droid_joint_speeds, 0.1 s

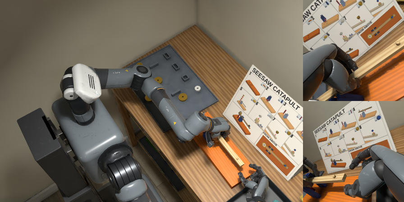R joints -7 47 17 94 113 -65 6, 505 -368 116, 1 93 -37, 100 -3 -3, 23, tips 17 19 123, 26 73 125, 6 44 75, -13 40 67. L joints 64 8 -74 91 26 -92 89, 509 -184 120, -1 -1 -100, -100 4 1, 14, tips 17 -31 124, 25 -61 125, 6 -61 124, -14 -43 56. Torso joints 635. Camera -1 -751 1562, 21 52 -83, 85 -52 -11

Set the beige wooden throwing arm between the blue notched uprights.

[-0.16, 0.24, -0.21, 0.30, -0.15, 0.34, 0.67, 0.82, 0.000, 0.000, 0.000, 0.000, 0.000, 0.000, 0.000, 0.000, 0.000, 0.000, 0.000, 0.000, 0.00, 0.00, 0.00, 0.00, 0.00, 0.00, 0.00, 1.00, 0.000, 0.000, 0.000, 0.000, 0.000, 0.000, 0.000, 0.000, 0.000, 0.000, 0.000, 0.000, 0.001]
